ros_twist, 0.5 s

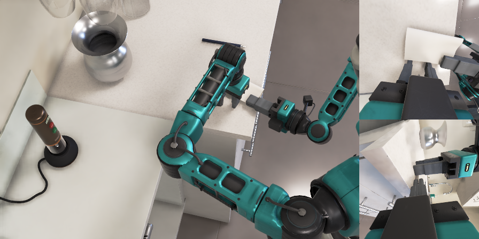R 441 53 925, 90 42 -12, 11 5 99, 2. L 483 104 923, 0 0 -100, -91 -42 0, 35. Camera -94 521 2168, 42 -19 -89, -51 -86 -6

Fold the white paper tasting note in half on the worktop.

right_twist: {linear: {x: -0.001, y: 0.002, z: -0.005}, angular: {x: 0.00, y: 0.00, z: 0.00}}
right_gripper: {position: 0.000}
left_twist: {linear: {x: -0.001, y: 0.002, z: 0.012}, angular: {x: 0.00, y: 0.00, z: 0.00}}
left_gripper: {position: 0.035}
